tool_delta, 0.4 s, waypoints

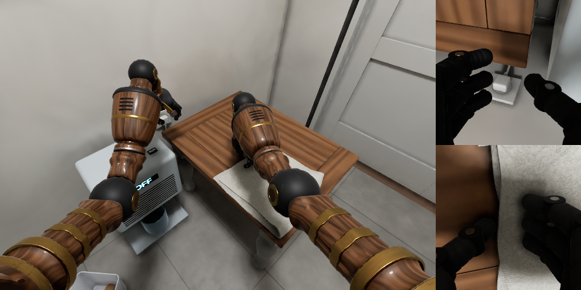R 107 632 543, 11 99 -12, 65 -16 -75, 25, tips 0 -22 145, 23 21 146, 0 20 147, -23 21 147. L -190 513 645, 7 93 35, -75 28 -60, 30, tips 0 25 145, 23 -23 146, 0 -23 147, -23 -23 146. Head 3 46. Camera 1104, 0 72 70, 100 0 0

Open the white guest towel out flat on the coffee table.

R500505502498500500477t500508500i500495501m500492500r500492500 L500500500500500500499t500499499i500500500m500501499r500499500
